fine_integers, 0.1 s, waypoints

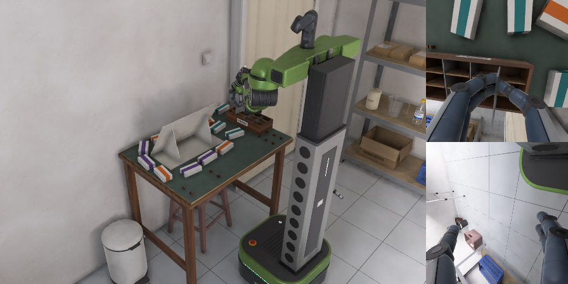R -98 -268 542, -64 -17 -75, 73 18 -66, 126, tips 0 -75 146, 12 74 147, -12 74 147. L 626 -179 934, -11 6 -99, 99 5 -10, 0, tips 0 7 144, 12 -7 146, -12 -7 146. Base. Camera -975 1472 2168, 62 -56 -55, -67 -74 0
-9807,-26752,54183,-16004,-20503,7772,12610,0,-7490,14557,1152,7370,14671,-1151,7372,14670,62556,-17881,93448,-20828,-21860,403,0,0,657,14390,1151,-703,14611,-1152,-719,14590,0,0,0

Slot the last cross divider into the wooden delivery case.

-9801,-26745,54183,-16014,-20547,7690,12610,0,-7483,14560,1152,7360,14675,-1152,7360,14675,62571,-17671,92248,-20831,-21873,406,0,0,-1548,13087,1152,1391,13514,-1152,1284,13580,0,0,0
